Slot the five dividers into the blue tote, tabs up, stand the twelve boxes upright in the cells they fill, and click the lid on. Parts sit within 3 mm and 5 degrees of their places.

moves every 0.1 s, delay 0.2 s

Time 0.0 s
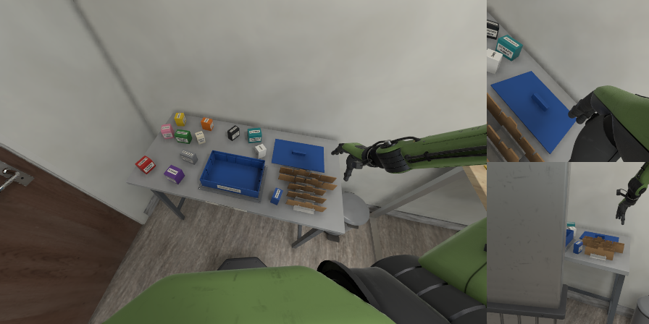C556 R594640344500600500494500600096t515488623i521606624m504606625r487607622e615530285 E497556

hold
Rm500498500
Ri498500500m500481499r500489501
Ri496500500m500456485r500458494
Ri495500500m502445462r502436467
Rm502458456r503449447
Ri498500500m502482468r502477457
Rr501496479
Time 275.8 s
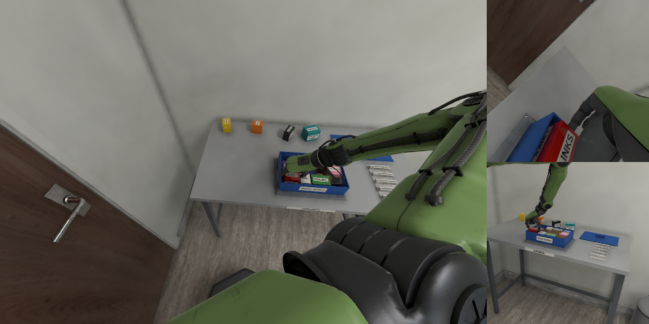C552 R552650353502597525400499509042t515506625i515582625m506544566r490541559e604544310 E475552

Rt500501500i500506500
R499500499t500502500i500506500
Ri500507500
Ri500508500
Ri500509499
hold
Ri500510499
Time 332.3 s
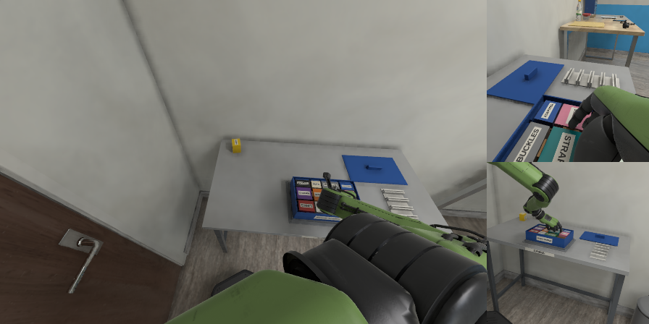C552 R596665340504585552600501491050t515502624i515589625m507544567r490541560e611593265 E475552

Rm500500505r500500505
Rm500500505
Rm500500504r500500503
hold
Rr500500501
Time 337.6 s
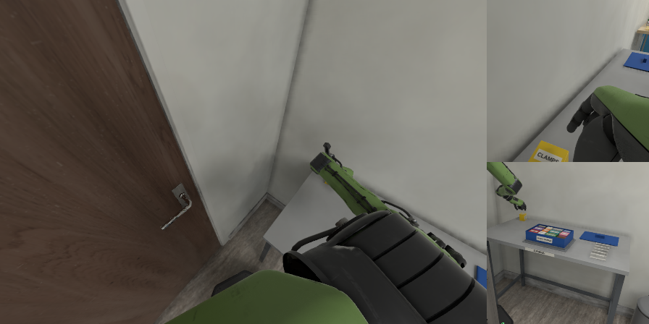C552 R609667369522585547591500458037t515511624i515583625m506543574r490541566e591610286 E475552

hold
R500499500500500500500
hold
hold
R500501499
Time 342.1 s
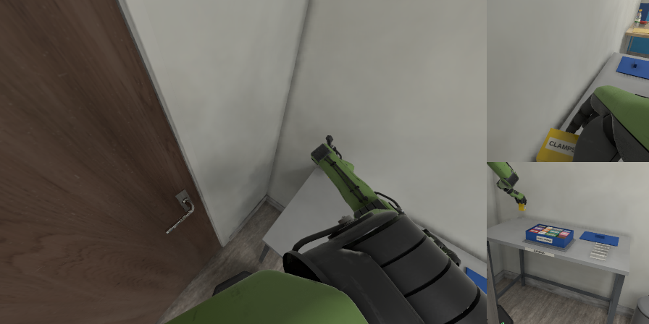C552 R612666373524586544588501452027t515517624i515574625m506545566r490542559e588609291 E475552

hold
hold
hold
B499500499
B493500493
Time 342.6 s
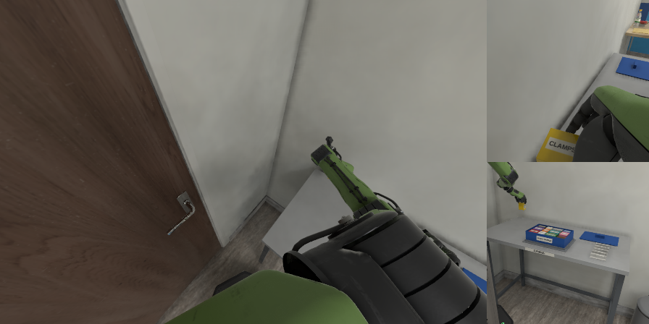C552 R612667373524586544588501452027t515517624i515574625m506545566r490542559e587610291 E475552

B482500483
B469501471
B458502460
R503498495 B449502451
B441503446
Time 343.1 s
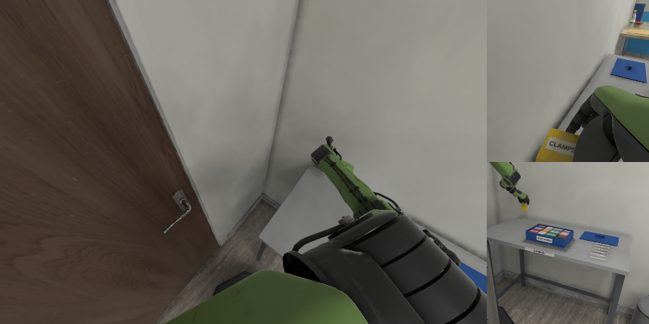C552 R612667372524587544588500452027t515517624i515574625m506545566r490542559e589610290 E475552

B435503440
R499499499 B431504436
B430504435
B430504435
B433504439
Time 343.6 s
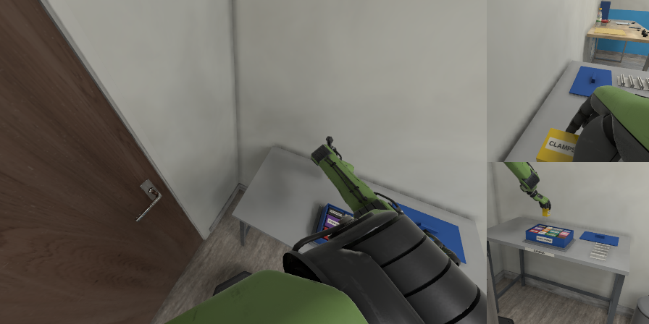C552 R612667373524586544588501452027t515517624i515574625m506545566r490542559e588610291 E475552

B438504443
B445503450
B454502459
B465502469
R498500502 B476501478
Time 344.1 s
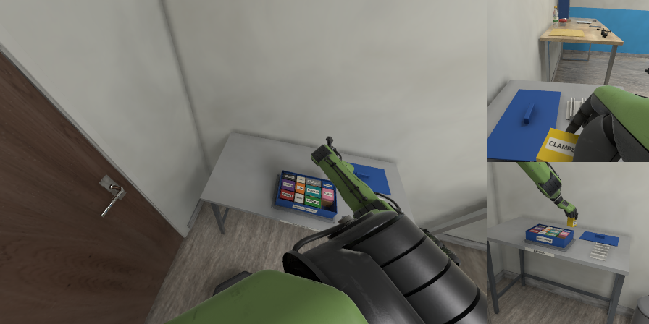C552 R612667373524586545588501452027t515517624i515574625m506545566r490542559e587610292 E475552

B487501490
R497500503
hold
hold
hold
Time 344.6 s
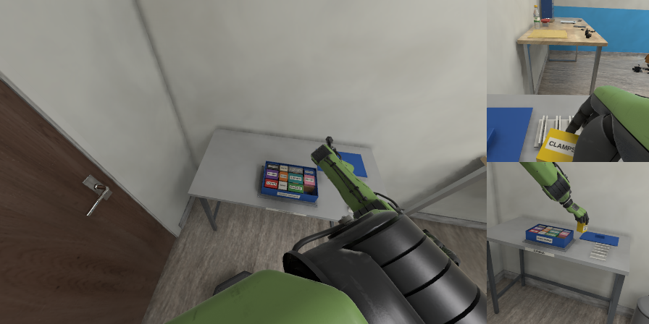C552 R612667374523586545588501452027t515517624i515574625m506545566r490542559e587610292 E475552

hold
R500500500501494499500 B500500500
R498502502501487499500
R497503503501479498500
R496502503502474498500
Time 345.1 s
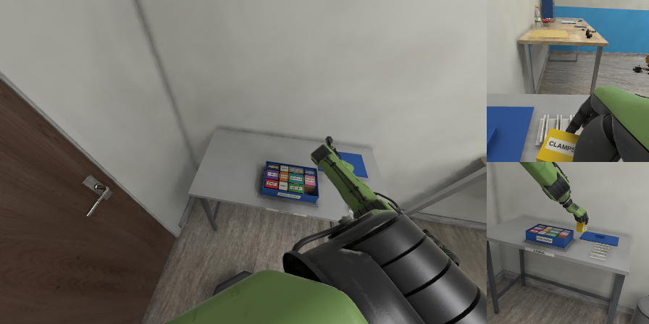C552 R611667374522586546590501457027t515517624i515574625m506545566r490542559e589609289 E475552

R494501503502471498500
R491501502502471498500
R487501502501471498500
R484501501500471499500
R483501499500471499500
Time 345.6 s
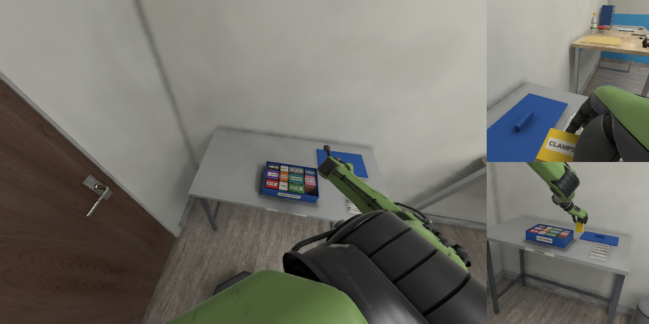C552 R607668375501584554600497502027t515517624i515574625m506545566r490542559e600603279 E475552

R482502497500471500500
R481502495499470500500
R481502493499471500500
R481501490498471500500
R481500488498471500500
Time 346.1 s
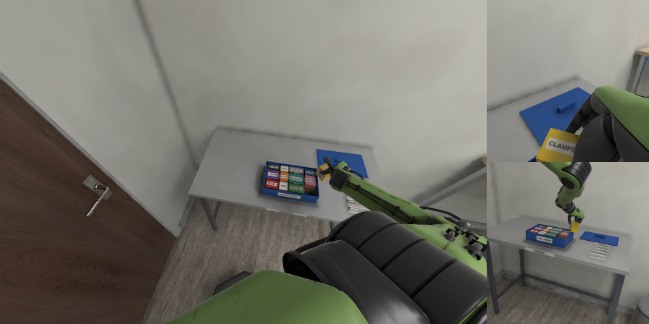C552 R598669373478585548588496547027t515517624i515574625m506545566r490542559e608595275 E475552

R482499485498470501500
R484499483498471501500
R486500481498471501500
R488500479498472501500
R492499481499476501500
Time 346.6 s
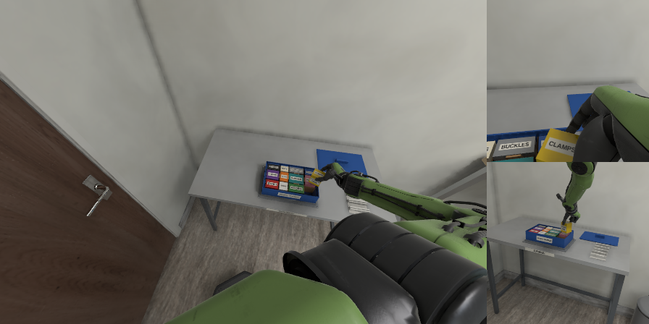C552 R587669364456586526549499587027t515517624i515574625m506545566r490542559e614582276 E475552

R496498485499482501500
R498498492500490501500
R499499497
hold
hold
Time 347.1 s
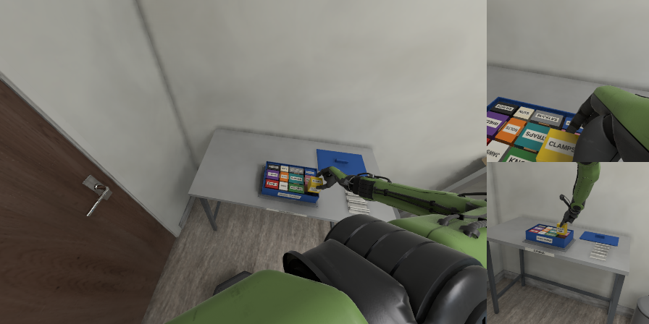C552 R585669356449586510519500598027t515517624i515574625m506545566r490542559e616577277 E475552

hold
R500500500
R500504500e500504500
R500511500e500511500
R500516500e500516501
R500515500e500514501
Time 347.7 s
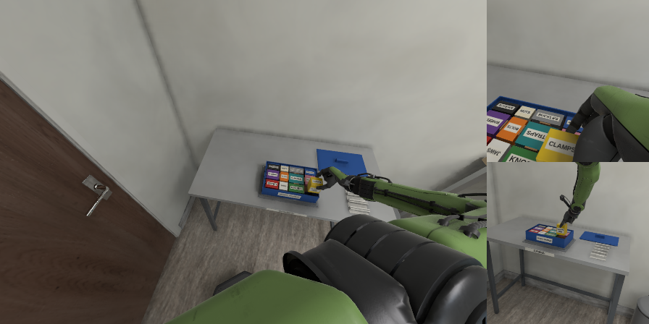C552 R585669356449585510519500598027t515517624i515574625m506545566r490542559e616577277 E475552

Re500508501
hold
hold
hold
hold
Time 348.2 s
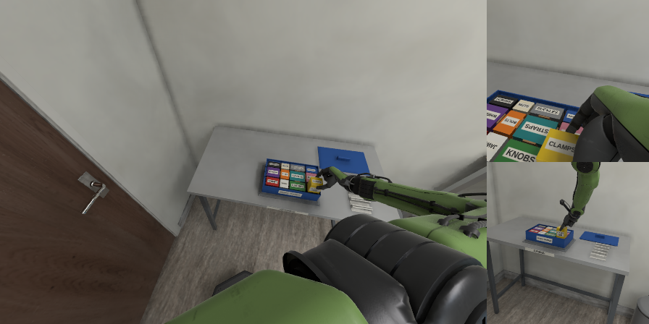C552 R585669356449585510519500598027t515517624i515574625m506545566r490542559e616577277 E475552

R499500501500500501500
R499499501500500502500
R499499501
hold
hold
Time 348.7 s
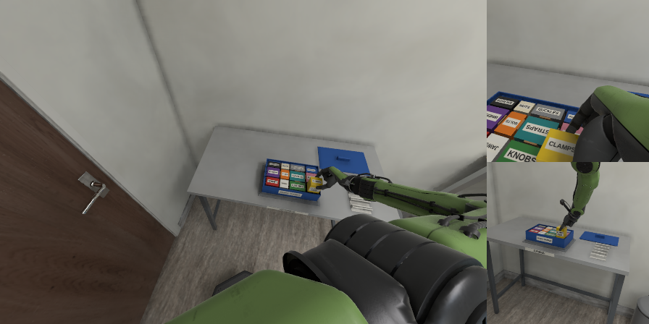C552 R585669356447585510519501598027t515517624i515574625m506545566r490542559e616578277 E475552

R499500501501499501500
R499499502
R499499501
hold
hold
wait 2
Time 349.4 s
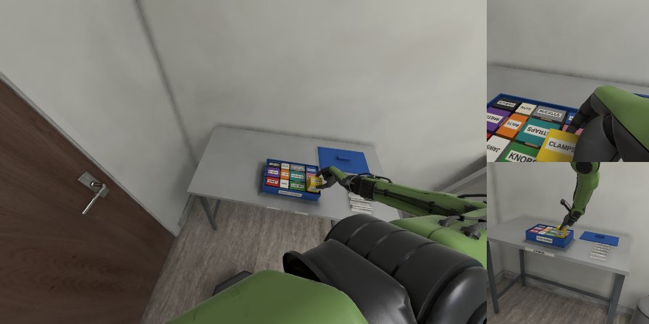C552 R584668356447584510518500598027t515517624i515574625m506545566r490542559e616578277 E475552

R500501500
hold
R500501500
R500501500
R499502500e500503500
R499503500e500504501
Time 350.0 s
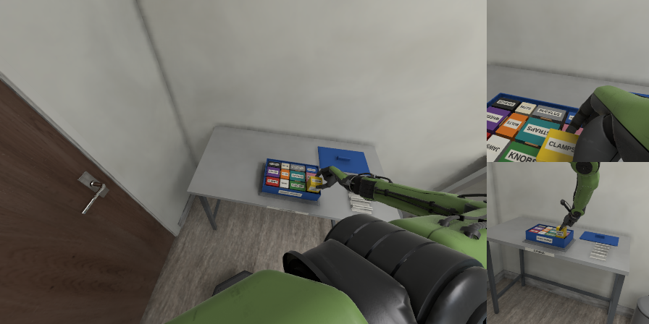C552 R584668356447584510518500598027t515517624i515574625m506545566r490542559e616578276 E475552

R500504500e500504501
R500504500e500504500
R500504500e500504500
R499504500e500505500
R500504500e500505500
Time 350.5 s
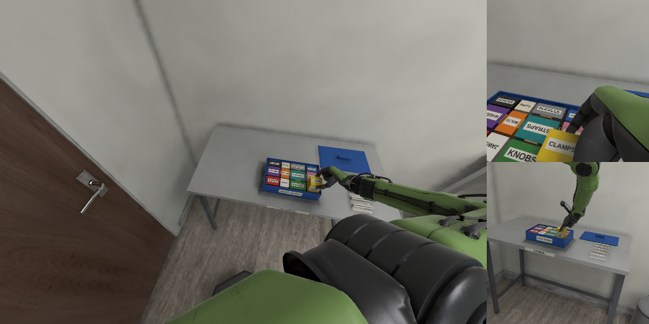C552 R584668356447584510518500598027t515517624i515574625m506545566r490542559e616578277 E475552

R500504500e500505500
R500505500e500505500
R499505500e500506500
R499505500e500506500
R500505500e500506500
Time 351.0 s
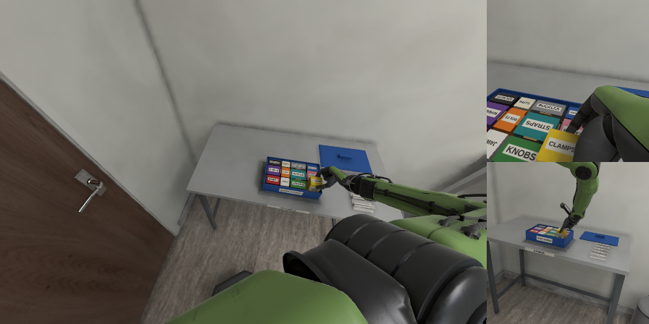C552 R584668356447584510518500598027t515517624i515574625m506545566r490542559e616578277 E475552

R500505500e500506500
R500505500e500506500
R500505500e500506500
R500505500e500506500
R500505500e500505500
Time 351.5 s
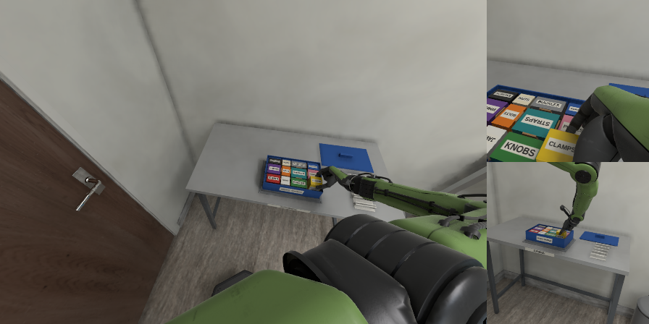C552 R584668356447584510518500598027t515517624i515574625m506545566r490542559e616578277 E475552

R499504500e500505500
R499504500e500505500
R500504500e500505500
R500504500e500504500
R500503500e500504500
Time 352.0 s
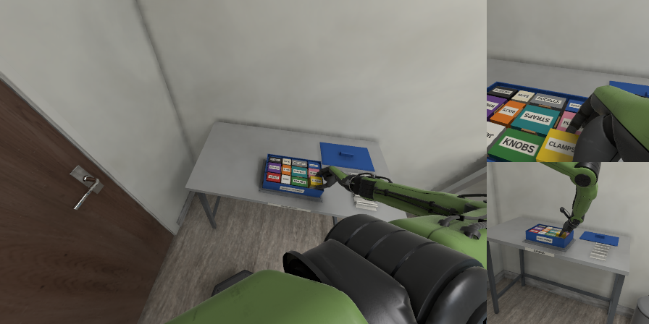C552 R584668356447584510518500598027t515517624i515574625m506545566r490542559e616578277 E475552

R500503500e500503500
hold
R500502500
hold
hold
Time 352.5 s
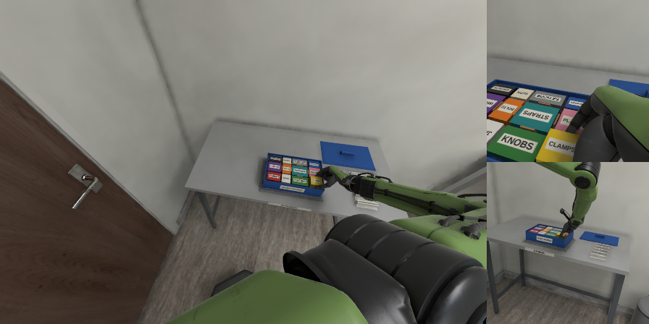C552 R584668356447584510518500598027t515517624i515574625m506545566r490542559e616578277 E475552

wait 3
Rt499505499i501494499
hold
Rt500504500i501496500
Rt500501500i500499500
Rt501499500i500501500
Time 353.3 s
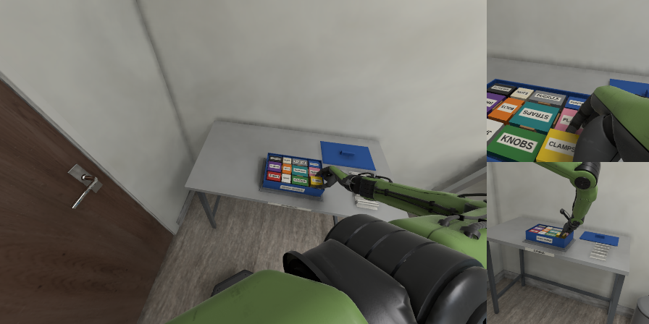C552 R584668356447584510518500598027t514518624i515574625m506545566r490542559e616578277 E475552

Rt500497500i499502500
Rt500496500i500503500
Rt500495500i500504500
Rt500494500
Rt500493500
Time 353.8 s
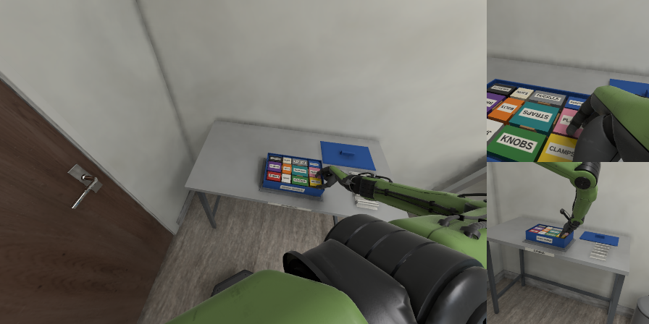C552 R584668356447584510518500598030t515517624i515578626m506545566r490542559e616578277 E475552

Rt500493500
Rt500492501
hold
Rt499492501
Rt499491500
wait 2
R499499498t499490500
R499494498e500495499
R499488498t499490499e500489499
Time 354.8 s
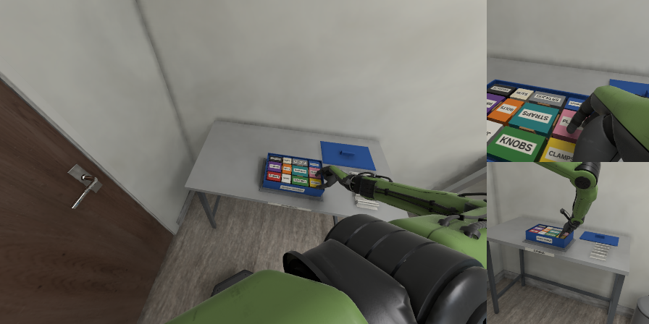C552 R584668356447584510518500598033t515514624i515580625m506545566r490542559e616578277 E475552

R499485499t500498500m500500502r500500502e500486499
R500489500t501505500m500499504r500499504e500489500
R500495500t501507500i500501500m500499505r500499505e500495500
Rm500499505r500499505
Rt500503500
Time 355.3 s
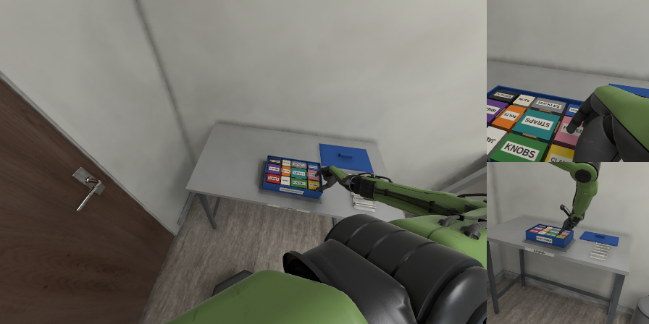C552 R584668356447584510518500598037t515510624i515580625m506544570r490541562e616578277 E475552

Rm500500502
Rm500500501r500500501
Ri500501500m500500501
Rt500495501i502507501m499501510
Rt500486501i505515501m498512533
Rt500479499i507521499m499541547
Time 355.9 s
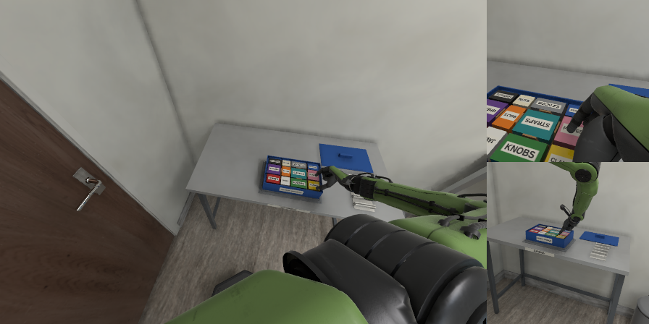C552 R584668356447584510518500598036t515512624i515583626m506543576r490540566e616578277 E475552

Rt500481498i506514499m501554539
Ri505510498m502549519
Rm502528503
Rm500512499
Rm500505499
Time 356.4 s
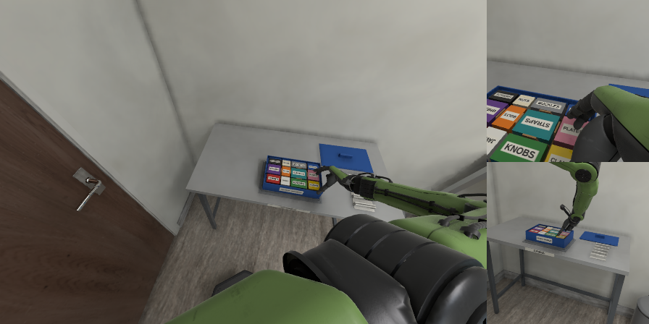C552 R584668356447584510518500598096t515488623i524605625m506602626r490540566e616578277 E475552

B502500499
B510500496
B523500491
B536500485
B547499480
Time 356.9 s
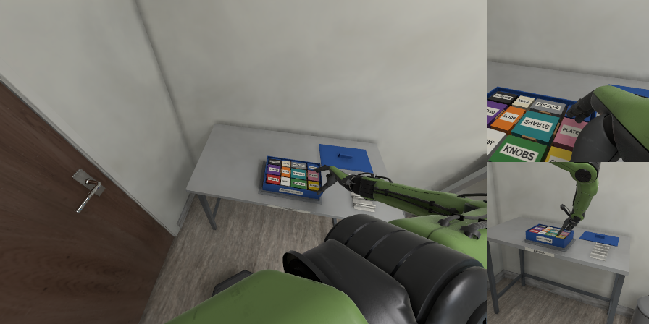C552 R584668357446584510518499598096t515488623i524606624m506606625r490540566e615578278 E475552

R499502503 B556499476
B563498473
B568498472
B569498472
B568498474
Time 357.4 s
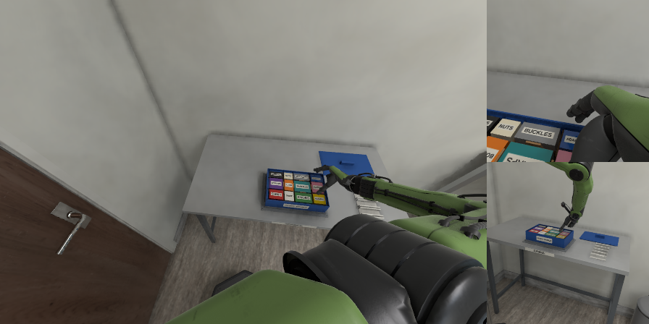C552 R584668356447584510518500598096t515488623i524606624m506606625r490540566e616578277 E475552

B564498474
B557499477
B548499481
R500499499 B537499485
B526500489
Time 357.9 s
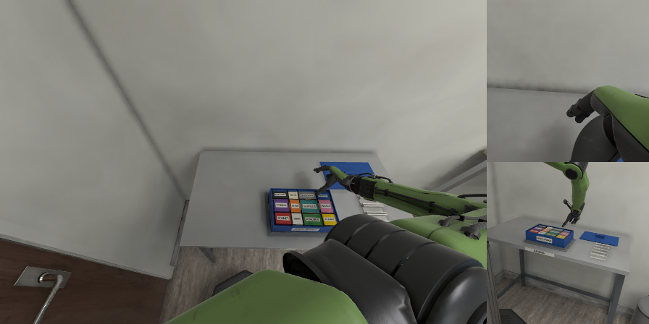C552 R585668356447584510518500598096t515488623i524606624m506606625r490540566e617578274 E475552

B513500497
hold
hold
hold
hold
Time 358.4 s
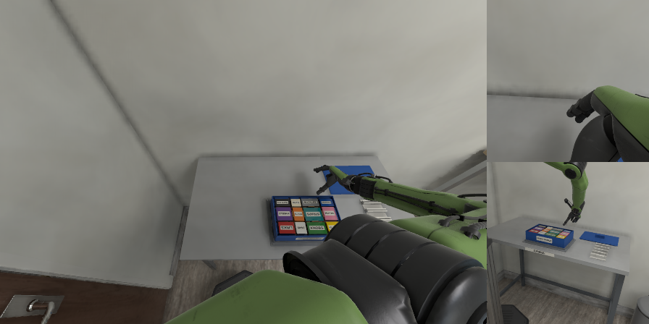C552 R584668356447584510518500598096t515488623i524606624m506606625r490540566e616578277 E475552

hold
hold
hold
hold
R510493506500497497500t500506501i500493501m500493500
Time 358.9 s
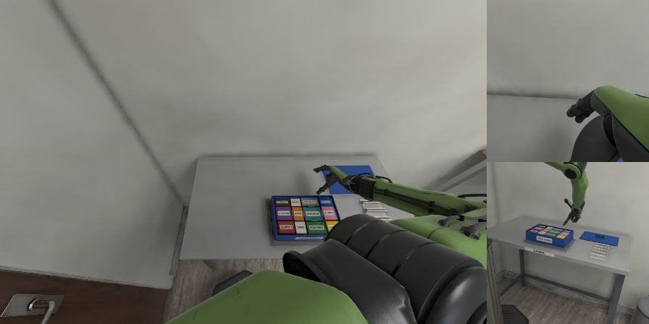C552 R584668356447584510518500598096t515488623i524606624m506606625r490540566e616578276 E475552

R522487513500494493500t500511501i500488501m500487500
R537479520500492489500t500515501i500487500m500487500
R547475522500491487500t500513500i500489500m500487500
R553472522499492485500t500512500i500488500m500488500
R553472520499493484500t500513500i500487500m500488500
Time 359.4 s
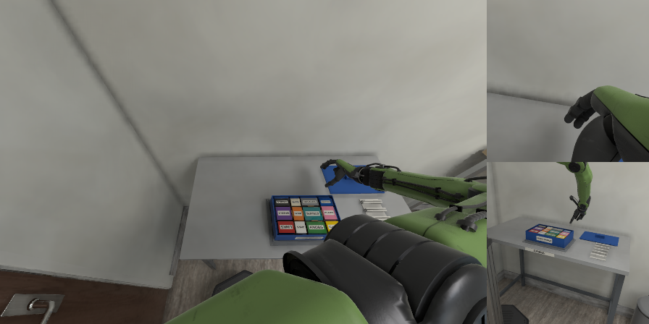C552 R596662362455589506510498599077t515501624i524592625m506593625r490540566e616571282 E475552

R552472518499495484500t500513500i500488500m500488500
R552471517499496484500t500511500i500488500m500488500
R553471515499497483500t500509500i500495500m500489500
R551471512499498483500t500502500i500495500m500495500
R543476508499499486500t500503500i500497500m500497500
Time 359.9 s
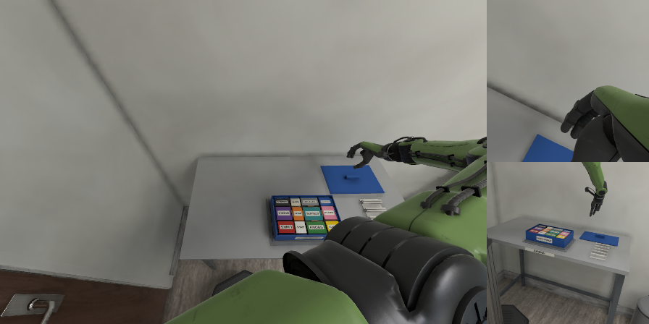C552 R624648371481598501499499600040t515519624i524574626m506574625r490540566e613558295 E475552

R533481505499500489500t501500500i500499500
R519489503t501505499i499498499m500497499r500500499
Rt500502500i500499500m500499500r500500501
Rt500503500i500498500m500499500r499500500
Rt500504499i500497500m500499500r500500497
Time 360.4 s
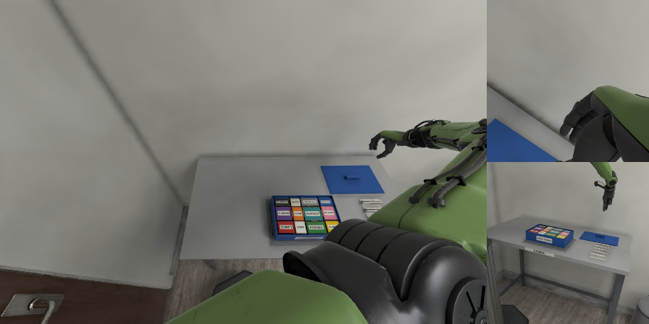C552 R642639375499600500498500600031t515524624i524570625m506569625r490540565e611553301 E475552

Rt499500500i500499500m500501500r500499500
R499503500t500499500i500501500m500501500r500500501
R500509500e500508500
R500516500e500515500
R500521500e500521500
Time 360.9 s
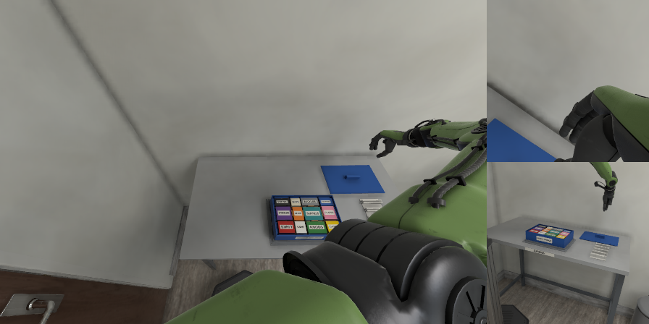C552 R642639375499600500498500600029t515525624i524569625m506569625r490540566e611553301 E475552

R500526500e500523499
R500530500e501525498
R500529501e501525498
R500525501e500524500
R501524502e500523500
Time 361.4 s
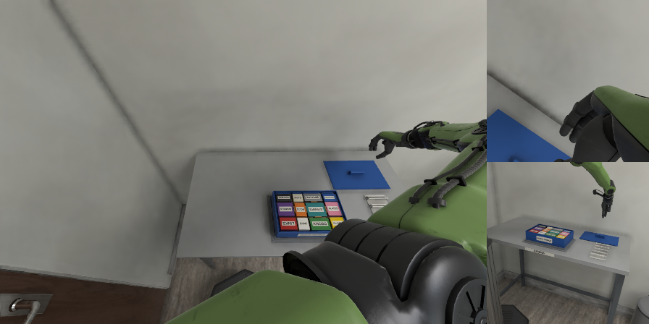C552 R642640374500600500498500600030t515525624i524569625m506569625r490540566e611553301 E475552

R501524501e500523500
R501526501e500524500
R501524501e500524500
R501524501e500523500
R501524501e500523500
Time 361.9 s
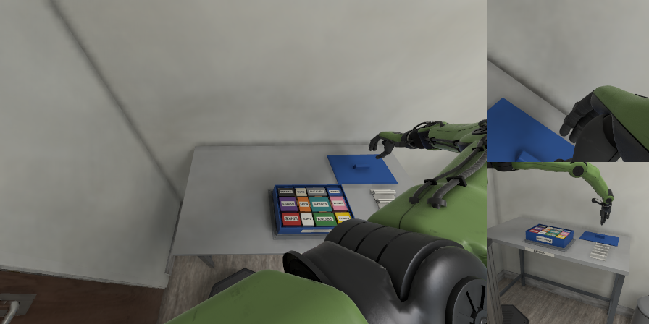C552 R642640374500600500498500600030t515525624i524569625m506569625r490540566e611552301 E475552

R500525501e500524500
R500525501e500524500
R501523501e500523500
R501518501e499522501
R500511501e499515501
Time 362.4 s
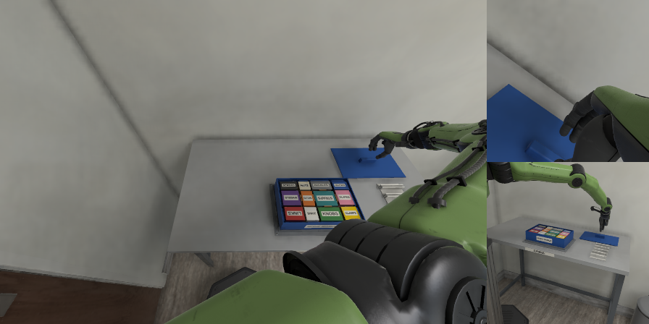C552 R642640374500600500498500600030t515525624i524569625m506569625r490540566e611553301 E475552

R500504501
hold
hold
hold
hold
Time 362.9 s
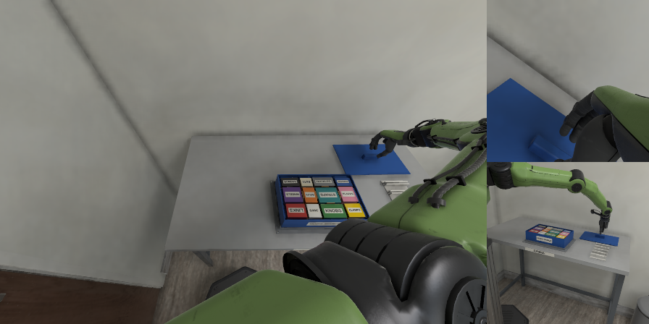C552 R642639375500600500498500600030t515525624i524569625m506569625r490540566e610553301 E475552

R499501501
R498500502
hold
R499499501500501499500
hold
R499500500500500500500
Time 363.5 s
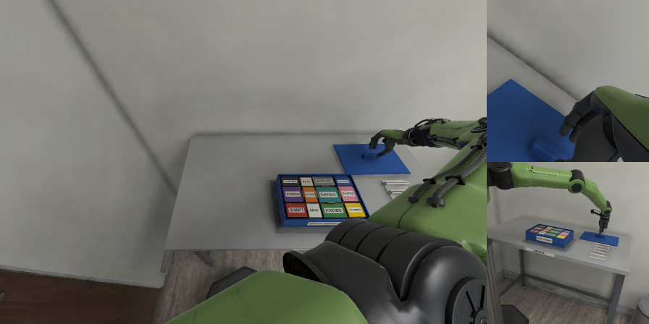C552 R642638375499600500498500600030t515525624i524569625m506569625r490540566e610553301 E475552

hold
hold
R500500500
R500504500e500504500
R499512500e500512500
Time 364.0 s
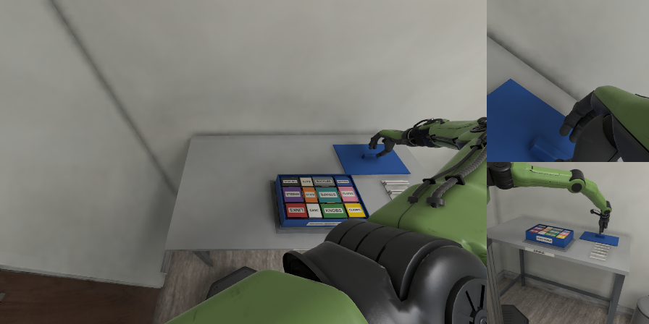C552 R642639375500600500498500600030t515525624i524569625m506569625r490540566e610553301 E475552

R500520500e500519500
R500521500e500520500
R500515500e500515500
hold
hold
